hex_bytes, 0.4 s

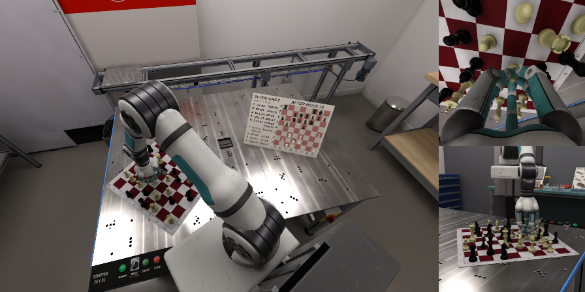R -334 852 466, 0 100 0, -98 0 -22, 8, tips 0 -10 147, 12 -4 146, 8 11 146, -7 10 147, -10 -3 147. Base. Camera 902, 0 78 62, 100 0 0

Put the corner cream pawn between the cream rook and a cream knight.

8097FF832800800800FFF8007DA81C8307F581D81682E8217E182E82C7DB7EA829800800800
